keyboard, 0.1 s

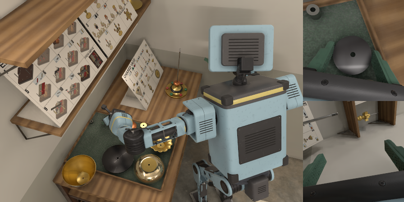R 355 933 1246, -87 -34 37, 31 -94 -13, 110. L -291 1246 978, -43 77 47, 74 0 67, 69. Base. Camera 1274, -1 74 67, 100 1 0

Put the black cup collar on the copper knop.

L> r2 x10
